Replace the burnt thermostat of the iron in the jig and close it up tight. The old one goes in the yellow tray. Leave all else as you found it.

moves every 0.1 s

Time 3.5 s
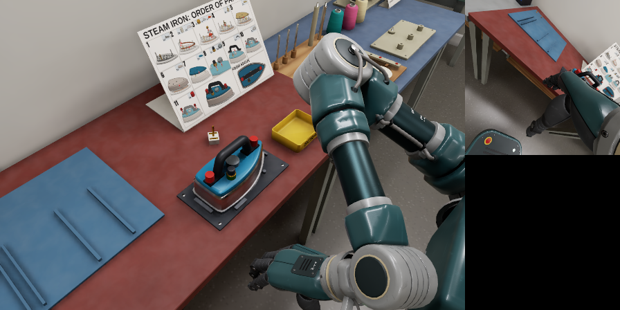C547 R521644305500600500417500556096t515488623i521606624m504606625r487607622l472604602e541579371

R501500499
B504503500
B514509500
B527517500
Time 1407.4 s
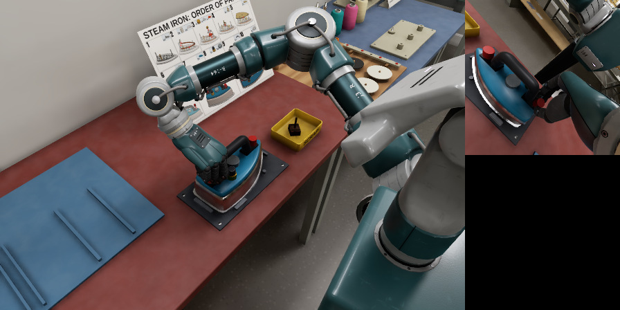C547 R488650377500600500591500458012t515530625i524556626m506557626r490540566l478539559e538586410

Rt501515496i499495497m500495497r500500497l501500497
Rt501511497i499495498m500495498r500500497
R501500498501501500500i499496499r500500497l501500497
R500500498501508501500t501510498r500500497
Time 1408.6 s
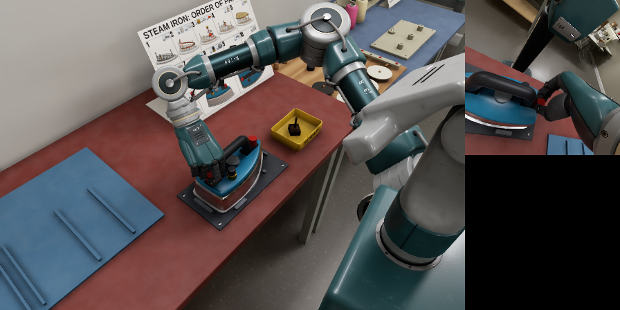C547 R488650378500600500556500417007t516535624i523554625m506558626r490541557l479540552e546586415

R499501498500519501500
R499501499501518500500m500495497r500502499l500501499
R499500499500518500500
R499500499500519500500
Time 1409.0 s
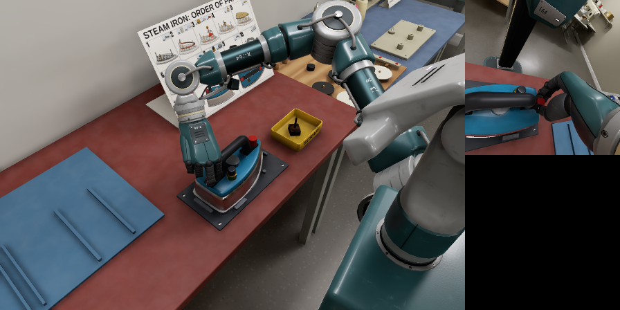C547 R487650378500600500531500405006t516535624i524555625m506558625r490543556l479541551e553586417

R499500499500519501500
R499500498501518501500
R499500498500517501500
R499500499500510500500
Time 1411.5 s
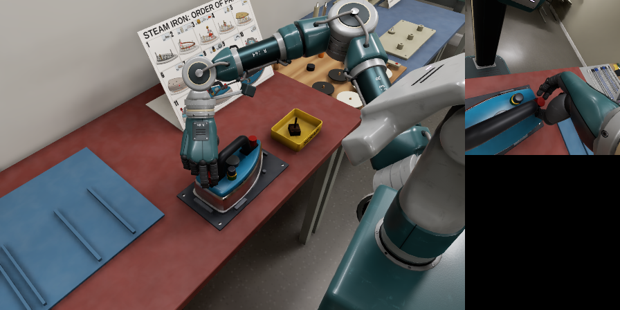C547 R487650378501600500501500400024t515527624i524566625m506566625r490541561l478540555e560585419

R500500498501494501500t500499500i499500500r500499505
R500500498501486501500r500500503l501499503
R499500498500482500500r500500502
R500500499500482500500l500500501
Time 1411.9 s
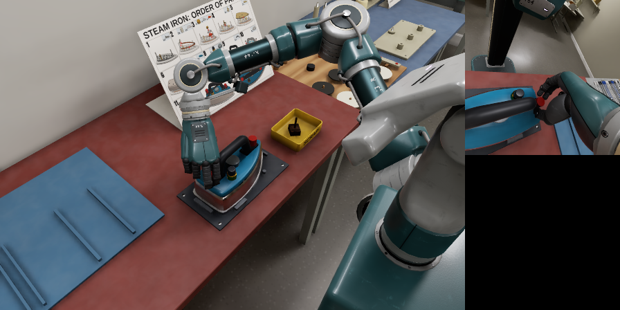C547 R487650377500600500522500402025t515527624i524566625m506566625r490540566l479539559e556586418

R501500499500482500500
R502500499501482500500
R501500498501481500500
R500500498500481500500
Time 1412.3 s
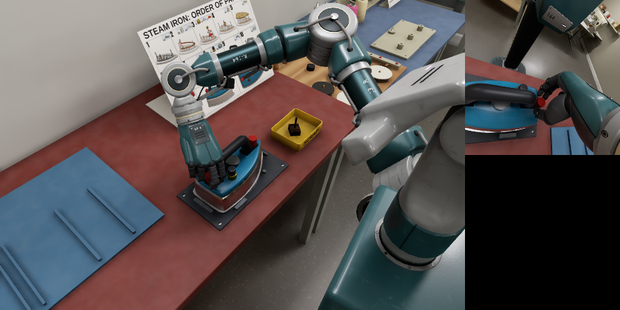C547 R488650377499600501548501412025t515527624i523566625m506566625r490540566l479539560e550587416

R500499499500482500500
R501499499500482500500
R501500498500482500500e487498494
R501500498501482500500
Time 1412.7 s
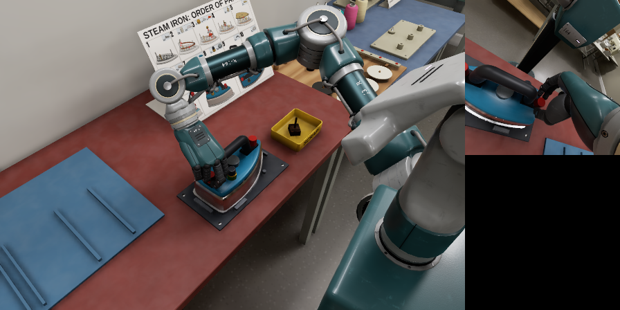C547 R488650377499600500570501428025t515527624i523566625m506566625r490540566l479539560e544587414

R501499499501482500500
R501500499500481500500
R501500499500482500500
R501500498501482500500
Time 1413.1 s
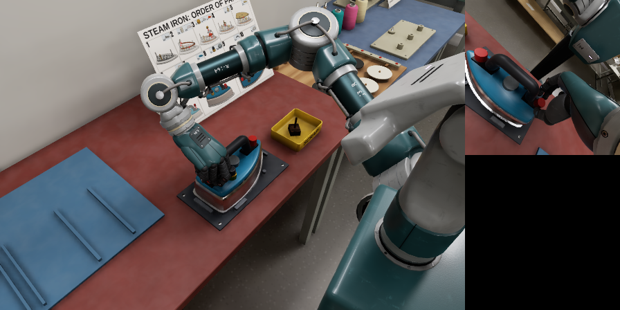C547 R488650378499600500587501450025t515527624i523566625m506566625r490540566l479539560e540587412

R501499498501487499500
hold
R500500499500499500500
hold
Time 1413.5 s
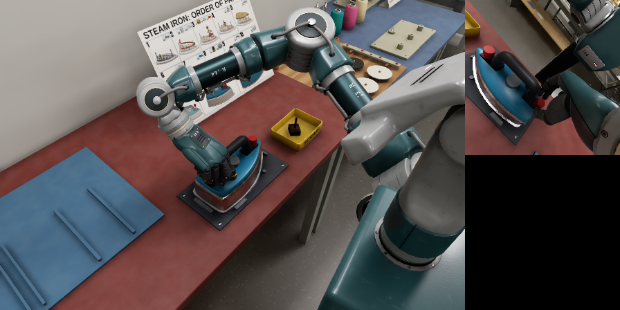C547 R488650378499600500591501458025t515527624i523566625m506566625r490540566l479539560e538587411

Ri500501500
Rt500504500i500497500m500496500
hold
Rm500496500
Rt500498500i500497500m500496500
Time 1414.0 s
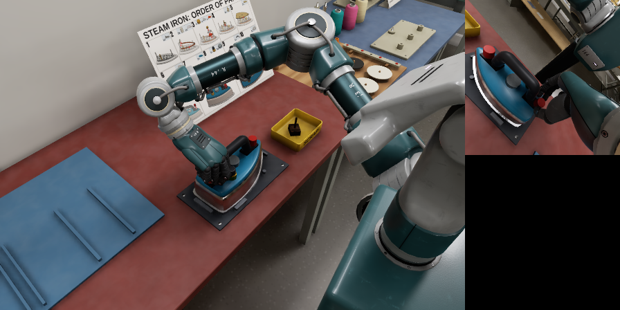C547 R488650378499600500591501458019t516529624i523564625m506563625r490540566l479539560e538587411

Ri500497500m500496500
Ri500497500m500496500
Ri500497500m500495500
Ri500497500m501500500
Ri500497500
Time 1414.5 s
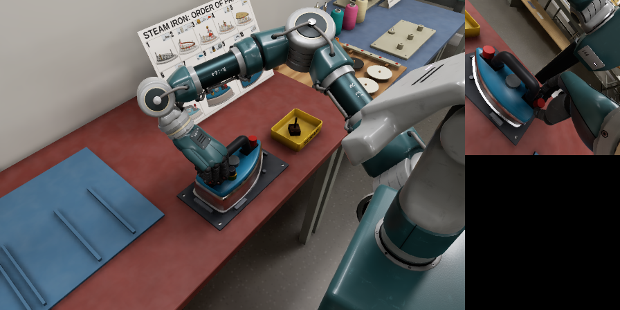C547 R488650377499600500591501458017t515526624i524559625m507559626r490540566l479539560e538587411

Ri500496500
R500500499500506500500t500502500i500501500m500499500
R500500499500513500500t500506499i499499499m499496499r500500499l500500499
R499499499500517500500t500510498i499497499m499494498r500500497l500500497
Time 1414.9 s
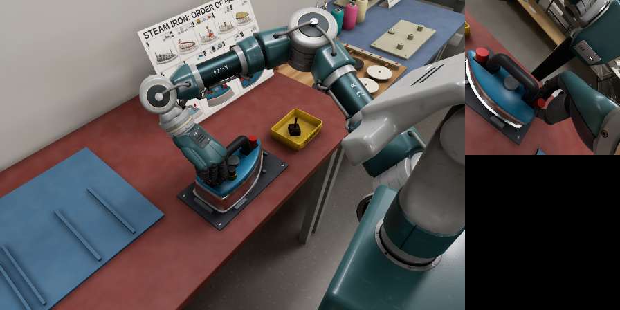C547 R488650377499600500585501447015t515529624i523558625m506559626r490540565l479539559e539587412

R499499499500519500500t500507498m499495498l501500497
R499499499500519500500t501507499i500496499m500494498r500500497
R499499499500518500500t501507498i499495498m500493497r500500497l501501498
R499499499500518501500t501508498m500492497l500500498e512497504
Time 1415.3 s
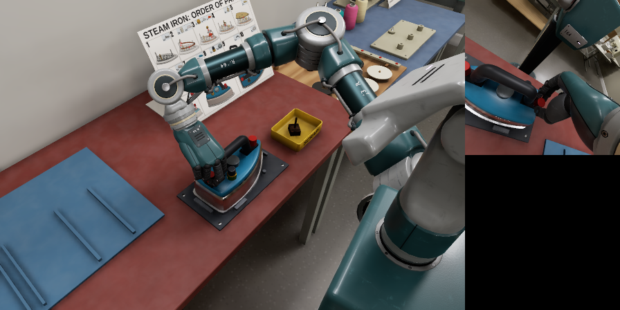C547 R488650377500600500567500426013t515530624i524558625m507559626r490540561l479540555e543588414

R499499499501519501500t501509497r500500497l500500498
R499499499501519500500t501509498l500500498
R499499499500518500500r500501497l500501498
R499499499500518501500l500501498
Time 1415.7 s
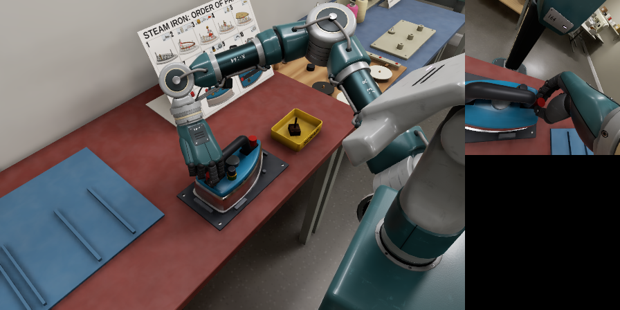C547 R488650377500600501544501410013t516530624i523558625m507559626r490541558l479540553e549587416

R499499499500519501500
R500499499500519500500i499494498r499501498l500501499
R500499499500518500500
R500499499500518501500
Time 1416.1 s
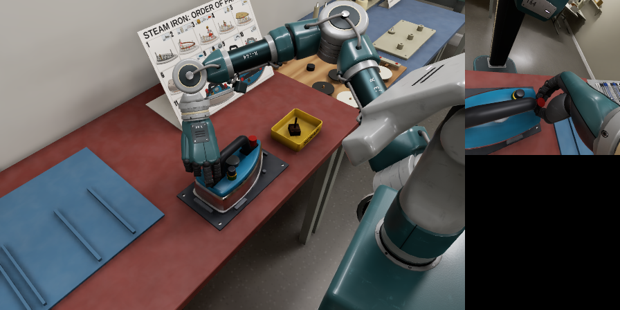C547 R488650377500600500517500402013t516530624i524558625m507559626r490541556l478541552e555586418

R500499499500519501500m499492496r500502499l500501499
R500500499500513500500
R500499499501505500500
Rt500509498m500493498
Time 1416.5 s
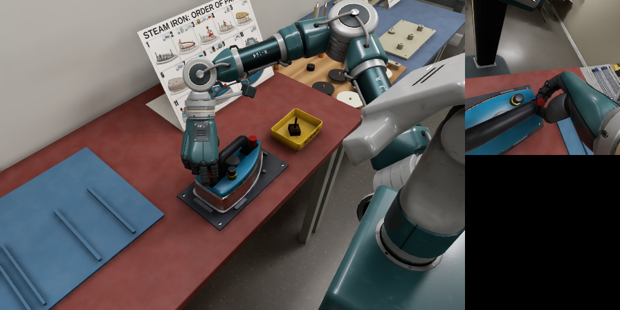C547 R488650377500600501502501400010t516532624i523556624m506557625r490543555l478542551e560586419

hold
Rt500508498i499497499m500494498
R500500499500500500500t500504499i500498500m500497499
Rt500499500i500500499m500500499
Ri500501500m500501500
R500500499t500498500i500502500m500502500
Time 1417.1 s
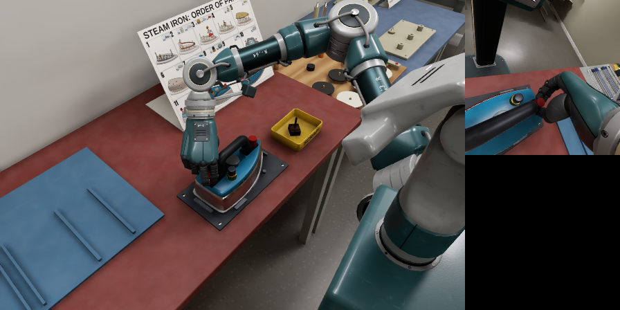C547 R487650377500600501502501400012t516531624i523558625m507558626r490543555l478542551e560586419

Rt500497500i500504501m500504500
Rt500495500i500506500m500506500r500499501l500499501
Rt500497500i500506500m500507500r500498505l500499504
Ri500505500l501499504
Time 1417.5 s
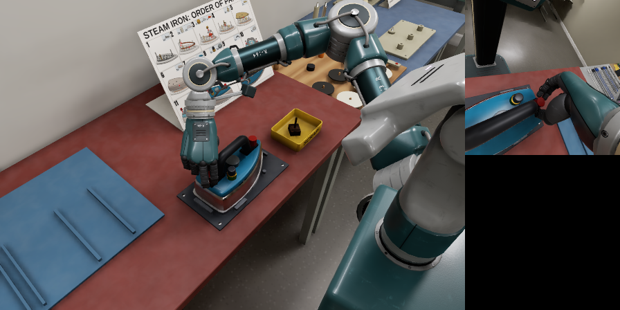C547 R487650377500600501502501400023t516527624i524564625m507565626r490542559l477541553e560586419

Rt499500500r500499505l501499504
Rr500499505l501499504
R501499499500495500500r500499505l501499504
R501499499500487500500l501499503
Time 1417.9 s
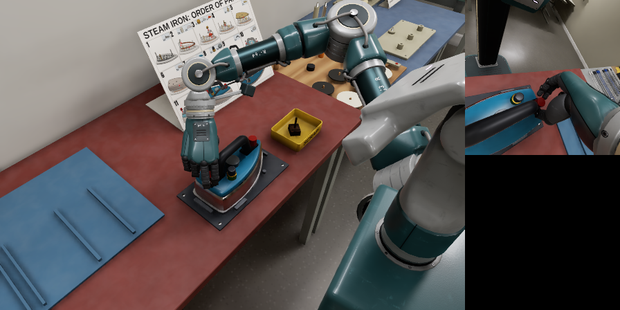C547 R488650378500600501507501400025t515527624i524566625m507567626r490540565l478540558e560586419

R500500498500482500500e485500496
R500500498500481500500
R500500498500482500500
R500499499500482500500
